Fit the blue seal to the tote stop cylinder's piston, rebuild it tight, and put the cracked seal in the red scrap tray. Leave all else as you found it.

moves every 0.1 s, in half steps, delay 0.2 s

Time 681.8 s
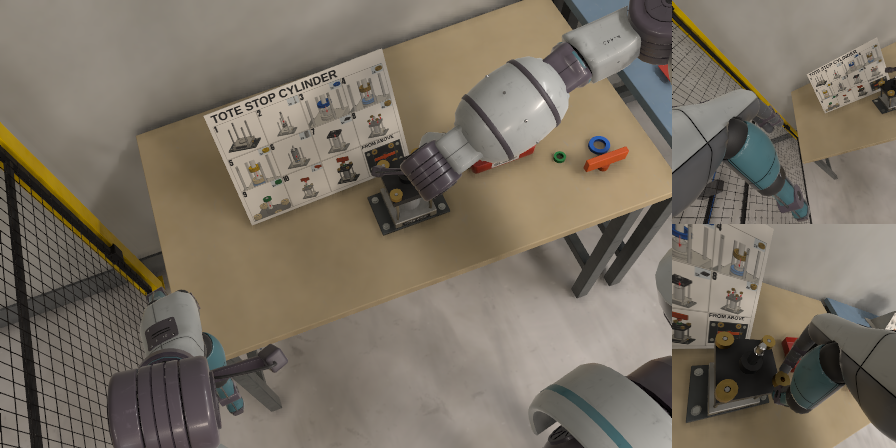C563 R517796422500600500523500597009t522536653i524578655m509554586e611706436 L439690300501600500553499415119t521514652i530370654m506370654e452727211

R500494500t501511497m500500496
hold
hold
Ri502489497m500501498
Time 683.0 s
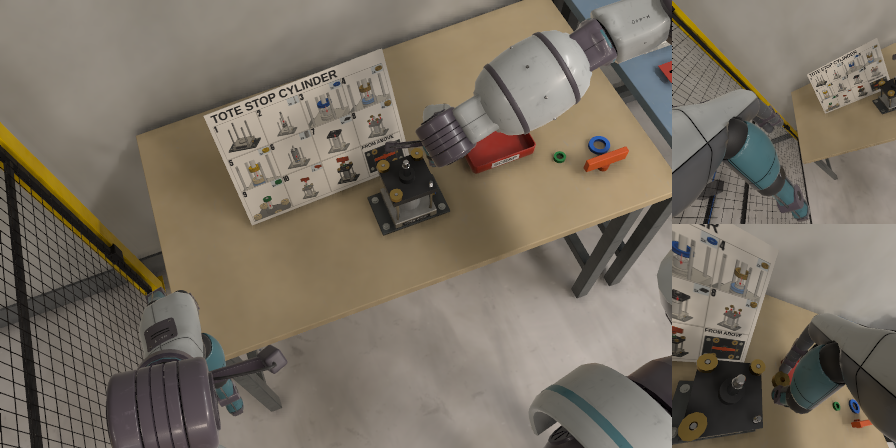C563 R522796444500600499507501600010t522535653i524577655m509555579e627704439 L439691300501600499553499415119t521514652i530370654m506370654e452728212

R525536600501482503500e553520509
R527542601501480503500
R527544601502480501500
R526548598501482503500
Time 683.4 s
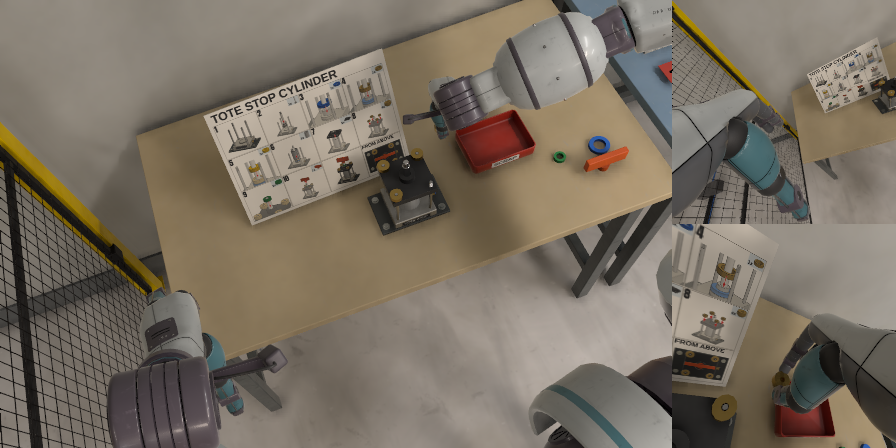C563 R527803466500600499493501600010t522535653i524577655m509555579e637708441 L439691300501600500553499415119t521514652i530370654m506370654e452727211

R521554594501482503500e524530504
R520560587501482503500
R516562579501482503500
R517564562502484501500
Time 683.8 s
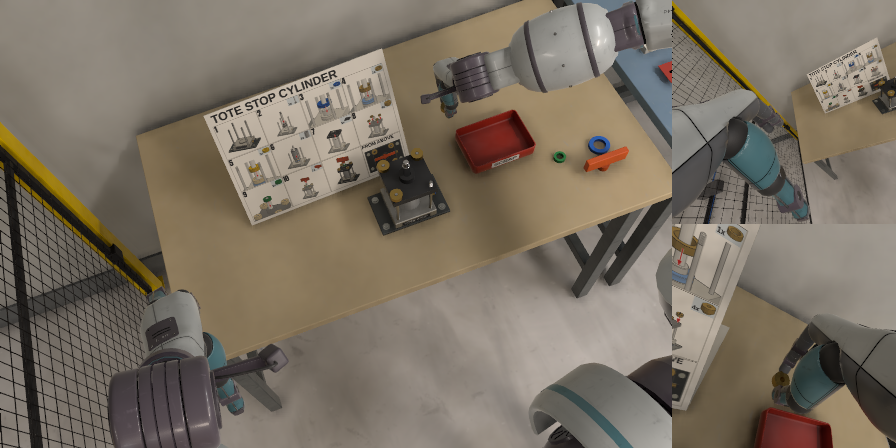C563 R531814486500600499480501598010t522535653i524577655m509555579e642715442 L439690300500600500553499415119t521514652i530370654m506370654e452727211

R512556544502488501500e504532500
R506546527501490503500e500524500
R501536513501492503500e496520500
R499530506e498518499
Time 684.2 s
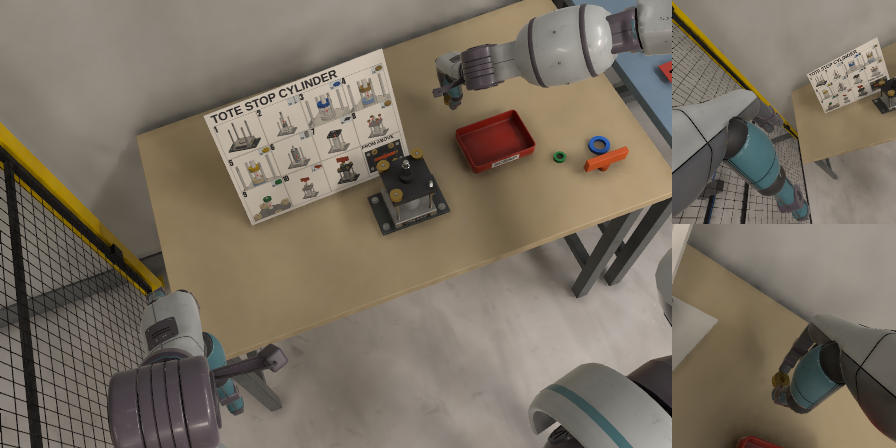C563 R534826497500600499470501595010t522535653i524577655m509555579e643722443 L439690300500600500553499415119t521514652i530370654m506370654e452727211

R499524502502498501500e498514499
R500522500502498501500e498512499
R500520500
R500516500
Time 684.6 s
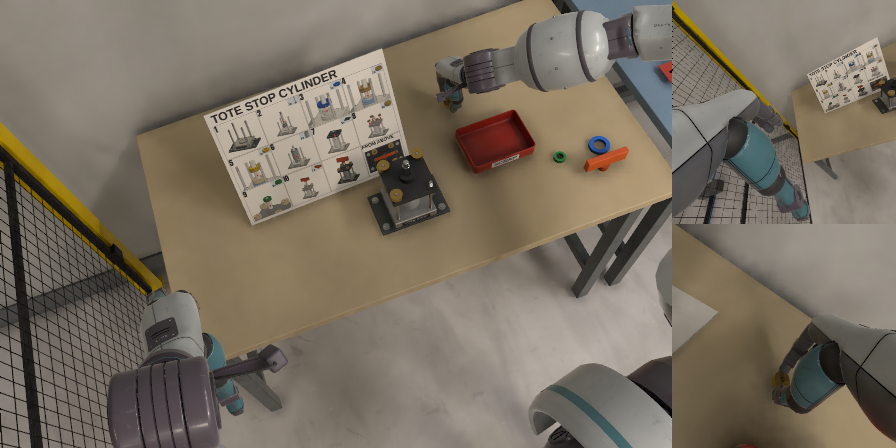C563 R534831497500600500468500595010t522535653i524577655m509555579e642726442 L439691300501600500553499415119t521514652i530370654m506370654e452727211

hold
R500502500
hold
hold
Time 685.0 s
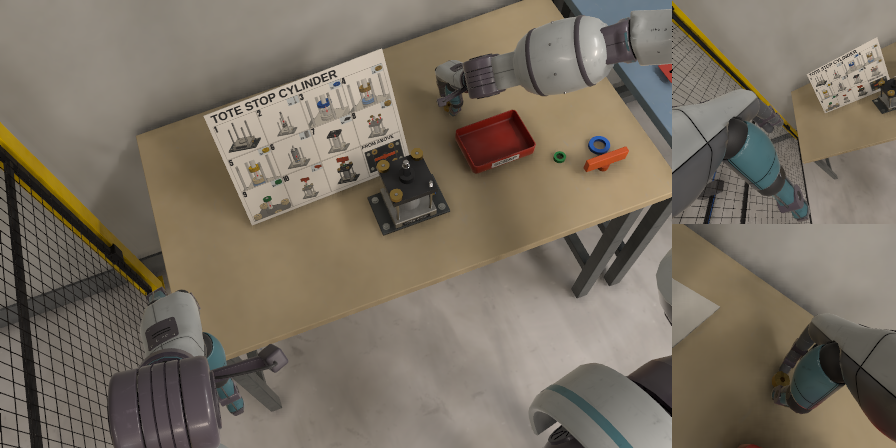C563 R534834498500600500468500595010t522535653i524577655m509555579e642727442 L439690300501600500553499415119t521514652i530370654m506370654e452727212

Rt501506499i500494499
R500500500t500499500i500499500
Ri500501500
hold
Rt500499500i500501500
R500496500i500501500
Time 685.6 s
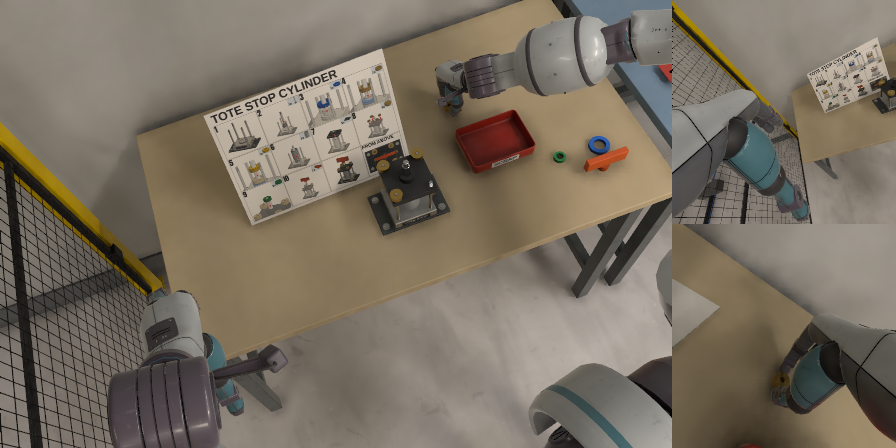C563 R534834498500600500468500595012t522534653i524579655m509555579e642727442 L439690300501600500553499415119t521514652i530370654m506370654e452727212

R499478502t500495500i500506500m500500501
R497456501500502500500t500493500i499510499m500499507
R493434491500510500500t500490500i498511500m500500507e502460501
R488424477500516500500t500490500i498511500m500500508e496456500
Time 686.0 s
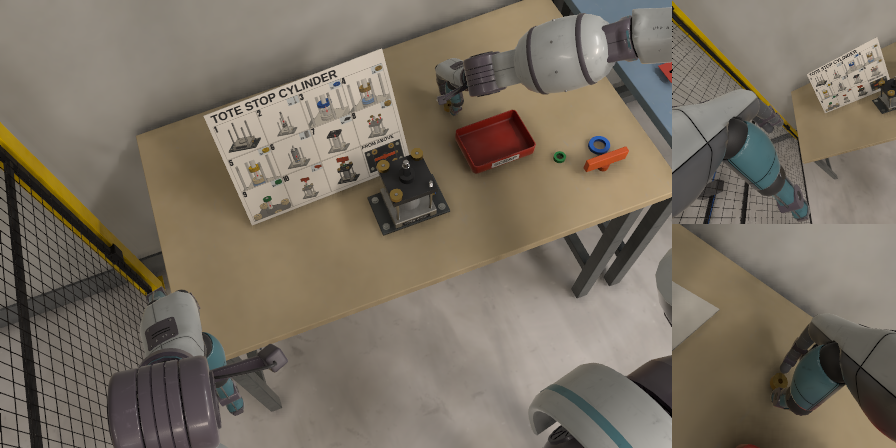C563 R533827498500600500469500595022t521528653i523586655m509554583e643725442 L439690300501600500553499415119t521514652i530370654m506370654e452727212

R477420458498520499500t500489500i498510500m500500507e486452498
R466422442498524499500t500489500i499511500m500500506e471454496
R458426430499524497500t500489500i500511500e461456494
R458436421499524497500t500490500i500510500e453460493
